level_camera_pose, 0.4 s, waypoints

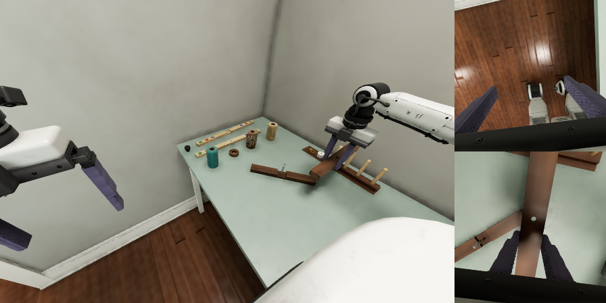R 404 405 430, 1 100 0, 56 0 -83, 40. L -277 268 134, 0 100 0, 87 0 50, 128. Base. Head -30 39. Camera 564, 0 63 78, 100 0 0
R601601357501600500556500417040 L431567284500600500587500550128 B500500500 E500500

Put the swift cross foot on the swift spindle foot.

R574606364500600500586500449030
